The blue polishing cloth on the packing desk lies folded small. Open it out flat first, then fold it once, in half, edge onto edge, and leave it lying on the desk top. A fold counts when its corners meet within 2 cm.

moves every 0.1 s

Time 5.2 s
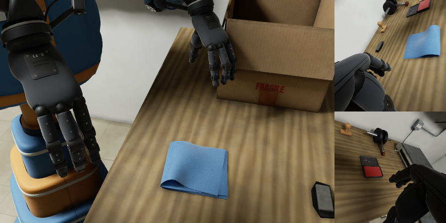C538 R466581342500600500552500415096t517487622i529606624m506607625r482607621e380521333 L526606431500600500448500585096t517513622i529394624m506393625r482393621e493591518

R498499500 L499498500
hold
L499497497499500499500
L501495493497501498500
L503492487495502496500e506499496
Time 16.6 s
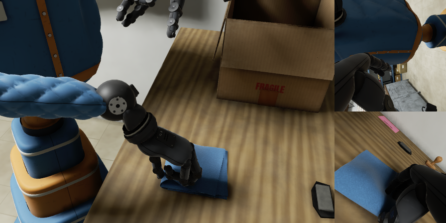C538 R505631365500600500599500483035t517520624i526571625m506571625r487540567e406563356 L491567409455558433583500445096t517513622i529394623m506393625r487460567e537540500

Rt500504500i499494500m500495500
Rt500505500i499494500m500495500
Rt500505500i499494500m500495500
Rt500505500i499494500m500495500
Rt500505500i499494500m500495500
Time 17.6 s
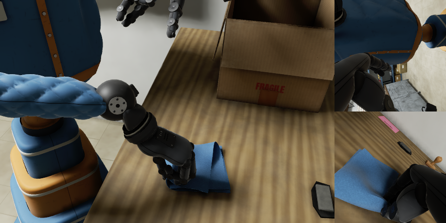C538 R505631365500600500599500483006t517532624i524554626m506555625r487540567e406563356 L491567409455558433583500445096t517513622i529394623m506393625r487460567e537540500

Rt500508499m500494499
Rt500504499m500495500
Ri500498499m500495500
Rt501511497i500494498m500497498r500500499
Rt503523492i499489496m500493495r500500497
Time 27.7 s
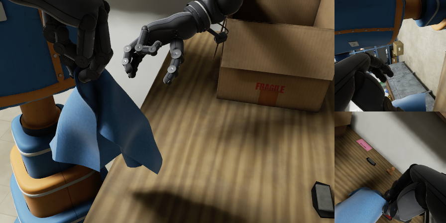C538 R475552342500600499599500485000t516536624i524551625m506551624r486542556e377523331 L492586393470553421593499464063t517492624i527413625m506413625r487460566e536551494

L487508495498485501500t500501500i500501500
L487508495498486501500t500503500i500499500r500500501
L488506495498487501500
L492503497499492501500
hold
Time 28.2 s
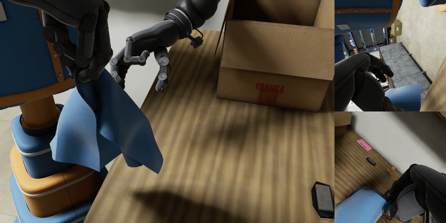C538 R475552342500600499599500485000t516536624i524551625m506551624r486542556e377523331 L488590390487551415599500485066t517494624i527412625m506412625r487460567e535550498

hold
hold
Le502496498
Le503492497
Le503492496
Le503492496
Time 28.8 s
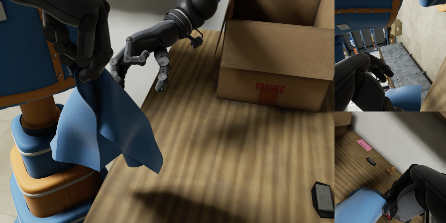C538 R475552342500600499599500485000t516536624i524551625m506551624r486542556e377523331 L487590390487550415599500484066t517494624i527412625m506412625r487460567e536548497

Le503491495
Le503490496
Le503491496
Le503491496
hold
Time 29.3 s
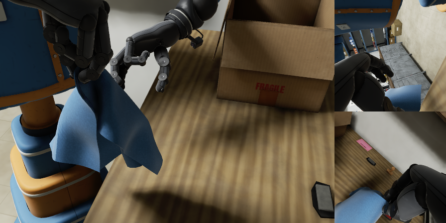C538 R475552342499600499599500485000t516536624i524551625m506551624r486542556e377523331 L488590390487550415599500484066t517494624i527412625m506412625r487460567e538542495

L498498500e502493495
Le503489494
hold
Le502492495
Le503488494
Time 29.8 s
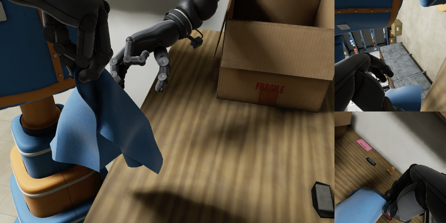C538 R475552342500600499599500485000t516536624i524551625m506551624r486542556e377523331 L487590390487550415599500484066t517494624i527412625m506412625r487460567e539538494

hold
Le502491495
Le502489494
Le502489493
Le502490493
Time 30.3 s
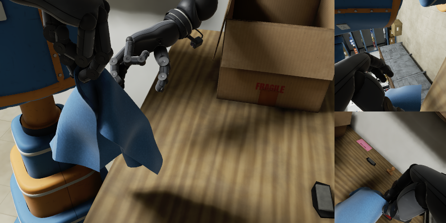C538 R475552342500600499599500485000t516536624i524551625m506551624r486542556e377523331 L487590390487550415599500484066t517494624i527412625m506412625r487460567e540532491

Le502490495
hold
hold
hold
hold
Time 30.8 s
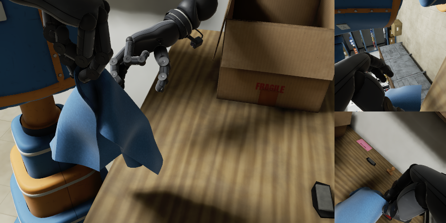C538 R475552342500600499599500485000t516536624i524551625m506551624r486542556e377523331 L487590390487550415599500484066t517494624i527412625m506412625r487460567e540530490

hold
L504503484497500500500t500495500i499505500m500505500
L510507468494501500500
L512508462494501501500t500495500i500505500m500505500
L512507464494501501500t500495500i500505500m500505500
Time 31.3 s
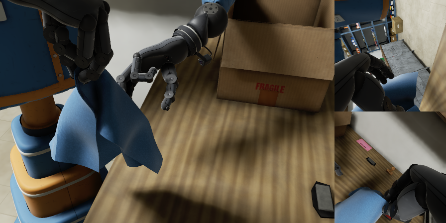C538 R475552342500600499599500485000t516536624i524551625m506551624r486542556e377523331 L492593376485544411599500483056t517490624i527417625m506417625r487460567e541534481

L510506470494501501500i500505500m500505500
L507504477495501501500t500501500i500501500m500501500
L505502483497500500500t500494500i500503500m500503500r500500499
L503502488498500500500t500499500i500501500m500501500r500499500e499504485
L501501494t500496500i500503500m500503500r500500499
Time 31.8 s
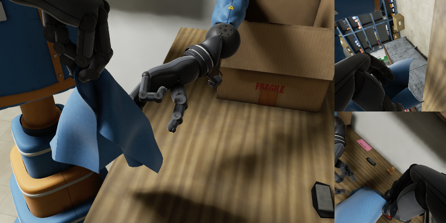C538 R475552342500600499599500485000t516536624i524551625m506551624r486542556e377523331 L496596366483538409598500482047t517485624i526422625m506421625r487459566e541539470

L500499498t499500500i500499500m500500499r500500501
Li500499500m500499500
Lt500501500i500499500m500499500
hold
L498499499
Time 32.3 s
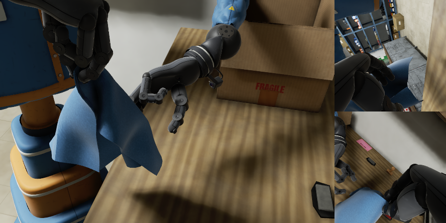C538 R475552342500600499599500485000t516536624i524551625m506551624r486542556e376523331 L496595365483538409598500482048t517485624i526421625m506421624r487460567e541539470

L497503491
L495506483
L494507482
L495505484
L496503488
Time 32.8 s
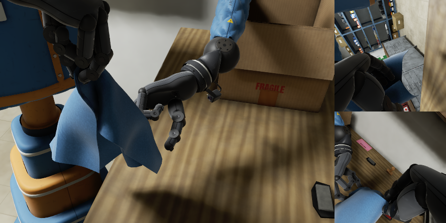C538 R475552342500600499599500485000t516536624i524551625m506551624r486542556e377523331 L494599357483538409598500482048t517485624i526421625m506421624r487460567e540542462

L497502492
L498501496
hold
hold
hold
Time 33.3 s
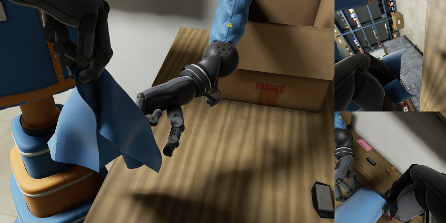C538 R475552342500600499599500485000t516536624i524551625m506551624r486542556e377523331 L494600355483538409598500482048t517485624i526421625m506421624r487460567e539543459

Lt500495500i500504500m500504500
Li500505500m500505500
Lt500495500i500505500m500505500
Lt500496500i500505500m500505500
Lt500496500i500505500m500505500
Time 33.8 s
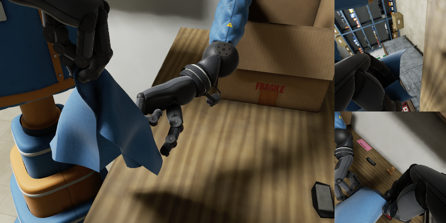C538 R475552342500600499599500485000t516536624i524551625m506551624r486542556e376523331 L494600355483538409598500482035t517479624i526428625m506428624r487460567e539543459

Lt500496500i500505500m500505500
Lt500496500i500505500m500505500
Lt500496500i500505500m500505500
Lt500495500i500505500m500505500
Lt500495500i500505500m500505500
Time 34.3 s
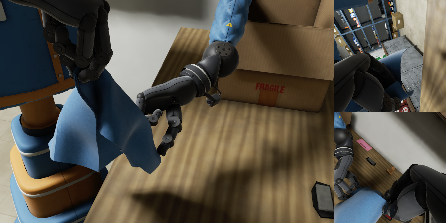C538 R475552342500600499599500485000t516536624i524551625m506551624r486542556e376523331 L494600355483538409598500482021t517473624i525435625m506436624r487460567e539543459

Lt500495500i500505500m500505500
Lt500495500i500505500m500505500
Lt500495500i499505500m500505500
Lt500495500i499505500m500505500
Lt500495500i499506500m500505500
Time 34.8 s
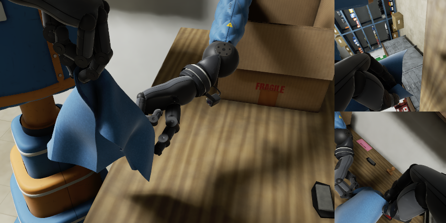C538 R475552342500600499599500485000t516536624i524551625m506551624r486542556e376523331 L494600355483538409598500482007t517466624i524443625m506443625r487460567e539543459

Lt500495500i499506500m500505500
Lt500494500i499506500m500505500
Lt500494500i499507499m500505500
Lt500492499m500506499
Lt500491497m500504498r500500499
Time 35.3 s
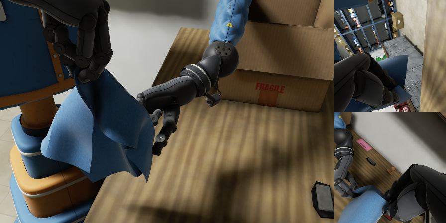C538 R475552342500600499599500485000t516536624i524551625m506551624r486542556e376523331 L494600355483538409598500482001t517465625i524447626m506447626r487460567e539543459

Lt502478492i499513495m500510494r500500497
Lt503467486i498519492m500515491
Lt504463483i498522491m500517491r500500497
Lr500500497
Lm500516491r500500497
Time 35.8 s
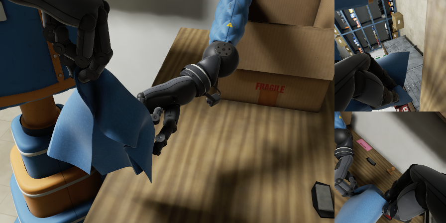C538 R475552342500600499599500485000t516536624i524551625m506551624r486542556e376523331 L494600355483538409598500482000t517464625i524447626m506449625r487460563e539543459

Lm500516490r500500497
Lr500500497
hold
R498499501 L499498501r500499497
R495502502 L496498509505500499500
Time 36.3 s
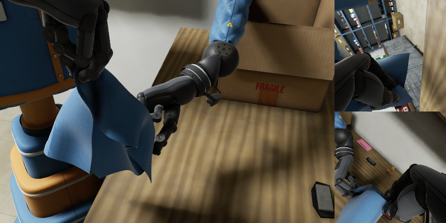C538 R474552342500600499599500485000t516536624i524551625m506551624r486542556e376523331 L494600356483539409598500482000t517464625i524447626m506449625r487459558e539543459

R491506502 L493497521512500497500
R488508502500501500500 L491496528515501496500r500499499
R487509503 L490496529516501496500
R488511503501501500500 L490496528517501497500r500499499
R488513502501502500500 L489494528517501497500
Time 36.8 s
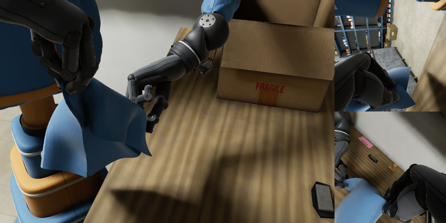C538 R469558343500600500599500483000t516536624i524551625m506551624r486542556e371526330 L490599371485564424598499481000t517464625i524447626m506449625r486458557e540527461

R489514502 L489492529517501496500e496469497
R489515502500501500500 L489491529517501496500e496472500
R490517503500501500500 L488491528517500497500e495475498
R491518503500501500500 L487490527517500497500e494476496
R492518504500501500500 L487488526517501496500e494480496
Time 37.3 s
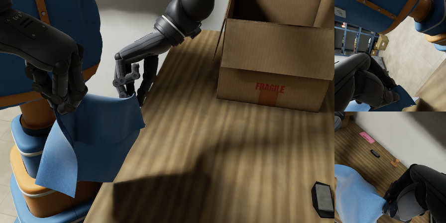C538 R464568345500600500598500481000t516536624i524551625m506551624r486542556e366531329 L484595387490585448598499479000t517464625i524447626m506449625r486457556e538511461

R492519506500502500500 L487488525518501496500e494482495
R492519507 L486488524518501497500e494485493
R493519508500501500500 L485488523517500497500e494489491
R493519509500501500500 L485488521516500496500e495491491
R493519511500501500500 L485488520517501496500e495493488
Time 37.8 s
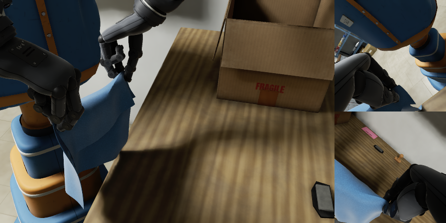C538 R461579349500600500598500479000t516536624i524551625m506551624r486542556e363537328 L477590401496597478597499478000t517464625i524447626m506449625r486457556e535503459

R493519511500502500500 L486491518517501497500e495496485
R493520511 L486493516516500497500e495499483
R495522509 L489503512512500498500e499506485
R497526506 L493515508506500499500e502516487
R499525503 L497520504503500500500e505522491
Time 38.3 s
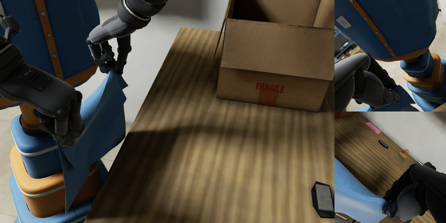C538 R458592353499600500597501477000t516536624i524551625m506551624r486542556e362544329 L472593408500600500597500477000t517464625i524447626m506449625r486457556e533505451

R500518501 L499517501e506521496
R499510501 L499510501e503515497
L499503501e502507500
hold
hold
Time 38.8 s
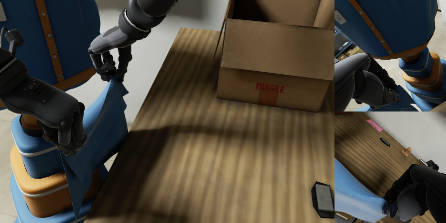C538 R458596353499600500597501477000t516536624i524551625m506551624r486542556e362547329 L472597408500600500597500477000t517464625i524447626m506449625r486457556e535511450

hold
hold
hold
R500499501 L500499501
hold
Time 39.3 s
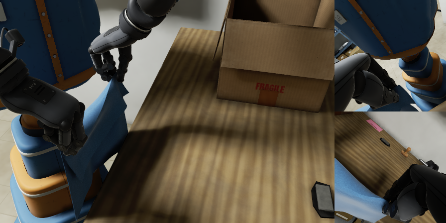C538 R459596353499600500597501477000t516536624i524551625m506551624r486542556e362547329 L472597408500600500597500477000t517464625i524447626m506449625r486457556e535511450

hold
hold
hold
hold
hold
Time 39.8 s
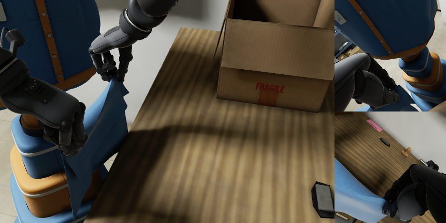C538 R459596353499600500597501477000t516536624i524551625m506551624r486542556e362547329 L472597408500600500597500477000t517464625i524447626m506449625r486457556e535511450

hold
hold
hold
R502513499499500499500 L502513501e503515498
R507526497 L507527501499500499500e507529501
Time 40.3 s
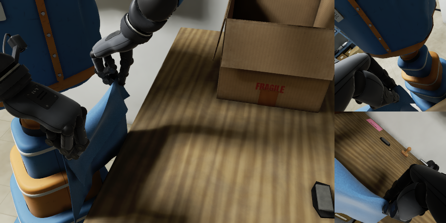C538 R460601352500600500597500477000t516536624i524551625m506551624r486542556e362548330 L473601408500600500597500477000t517464625i524447626m506449625r486457556e536513450

R516524495499500497500 L517526498499500497500e508532506
R525515494499501495500 L526517495499500495500e507524509
R530510494499500494500 L530513494498500493500e504512507
R531508494498500493500 L531512494498500493500
R531507492498500493500 L532511493498500493500
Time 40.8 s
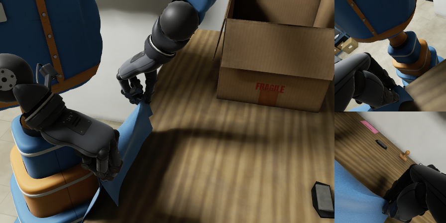C538 R475609348510599497597490477000t516536624i524551625m506551624r486542556e370556333 L489611404510599497597489477000t517464625i524447626m506449625r486457556e539524454

R528508493498500493500e511505506 L529512493498500493500e501507502
R518511496498500493500e509514508 L518514496499500493500e501512500
R506514499498500493500 L506516499499500494500
R492519502499500494500 L493517501498500494500
R483520503499500494500 L483518503498500494500e497510488
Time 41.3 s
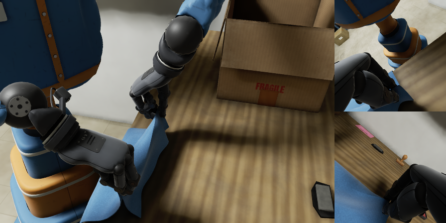C538 R480617347521598495595478478000t516536624i524551625m506550624r486542556e372564337 L494620403522597495595477478000t517464625i524447626m506449625r486457556e539528453

R479521505499500495500 L478517505499500495500e497513488
R479519506499500497500 L479516506499500497500e496514488
R480518506 L480514505e496510488
R481517505m500486492 L480513505
R483514504 L483510505
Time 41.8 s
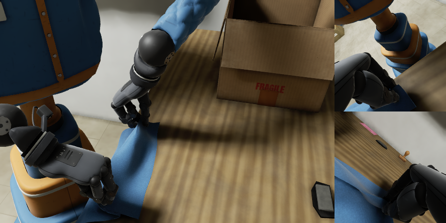C538 R470628349525597494594474478000t516536624i524551625m506550624r486542556e361573339 L484629406525597494594474478000t517464625i524447626m506449625r486457556e537534447

R486510503 L487508504
R493505503 L493504502
hold
hold
hold
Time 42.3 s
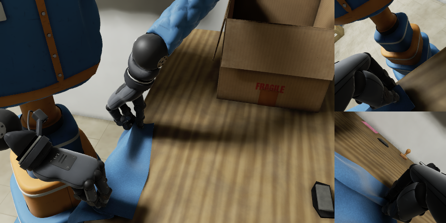C538 R468630350525597494594474478000t516536624i524551625m506550624r486542556e358575340 L481631406525597494594474478000t517464625i524447626m506449625r486457556e536536444

L499499501
hold
hold
hold
hold
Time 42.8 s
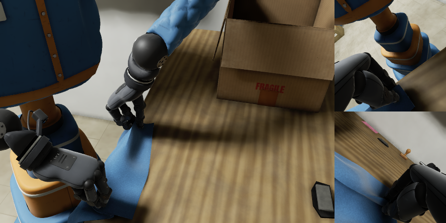C538 R468630350525597494594474478000t516536624i524551625m506550624r486542556e358575340 L481631406525597494594474478000t517464625i524447626m506449625r486457556e536536445

hold
hold
hold
hold
hold
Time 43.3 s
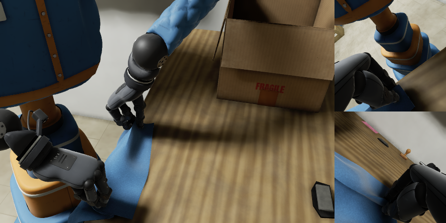C538 R468630350525597494594474478000t516536624i524551625m506550624r486542556e358575340 L481630406525597494594474478000t517464625i524447626m506449625r486457556e536536445

hold
hold
hold
hold
hold
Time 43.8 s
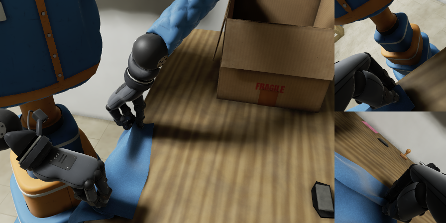C538 R468630350525597494594474478000t516536624i524551625m506550624r486542556e358575340 L481630406525597494594474478000t517464625i524447626m506449625r486457556e536536445

hold
hold
hold
hold
hold
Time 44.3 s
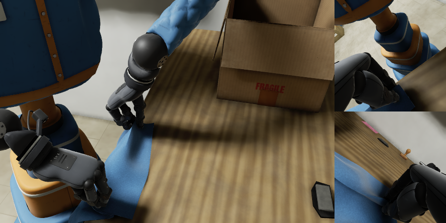C538 R468630350525597494594474478000t516536624i524551625m506550624r486542556e358575340 L481630406525597494594474478000t517464625i524447626m506449625r486457556e536536445

hold
hold
hold
R509499498500501500500 L511499498500501500500
R519500496500502500500 L524500495500502501500
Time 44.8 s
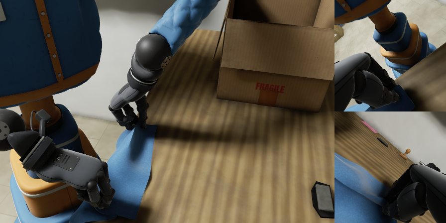C538 R470630349525597494594474477000t516536624i524551625m506550624r486542556e360575340 L485630405525597494594474477000t517464625i524447626m506449625r486457556e536536445

R524500495500503501500 L529500494500502501500
R523500495500503501500 L529500495500503501500
R522501495500503501500 L528500494500503501500
R522500495500503501500 L527500494500503500500
R522501496500503501500 L528500494501503500500
